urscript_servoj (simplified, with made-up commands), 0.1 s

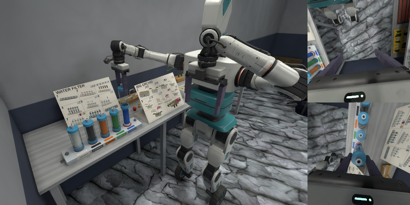R joints 109 61 -89 92 -80 107 33, 460 -363 1107, 0 0 -100, 1 -100 0, 56. L joints 111 37 -74 99 112 -114 68, 406 170 1186, 0 0 -100, 0 100 0, 128. Torso joints 393. Base. Camera 927 476 1516, -57 -66 -48, -75 66 -2
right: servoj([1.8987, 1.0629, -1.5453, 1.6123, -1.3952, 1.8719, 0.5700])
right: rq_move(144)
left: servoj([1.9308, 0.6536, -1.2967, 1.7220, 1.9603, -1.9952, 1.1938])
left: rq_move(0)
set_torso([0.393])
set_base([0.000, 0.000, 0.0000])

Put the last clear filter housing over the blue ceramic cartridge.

right: servoj([1.8764, 1.0772, -1.5503, 1.6353, -1.4056, 1.8470, 0.5743])
right: rq_move(164)
